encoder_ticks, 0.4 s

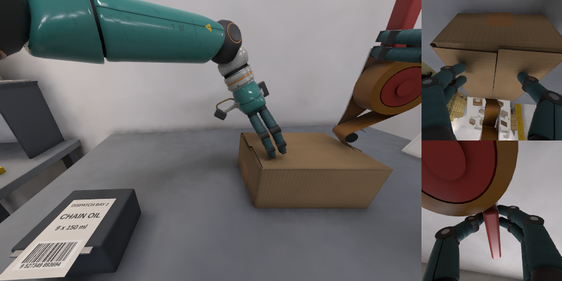R joints 52 91 -69 132 -38 -65 28, 523 -342 1117, 98 -1 17, 3 100 -6, 16, tips 0 -18 144, 12 15 146, -12 16 146. L joints 85 14 -63 53 -85 69 49, 525 -141 914, -6 -50 -86, 100 -2 -6, 87, tips 0 53 146, 12 -51 147, -12 -51 146. Torso joints 484. Base. Head 0 26. Camera 199 0 1072, 90 0 -44, 0 -100 0
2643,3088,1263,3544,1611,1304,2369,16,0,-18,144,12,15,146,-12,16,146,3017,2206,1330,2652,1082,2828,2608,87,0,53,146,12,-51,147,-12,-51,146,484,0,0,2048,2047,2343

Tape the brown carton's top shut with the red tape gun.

2645,3087,1263,3545,1608,1305,2350,1,0,3,135,12,0,141,-12,-4,138,3012,2201,1327,2641,1079,2826,2604,90,0,56,145,12,-50,147,-12,-51,146,483,0,0,2048,2047,2343
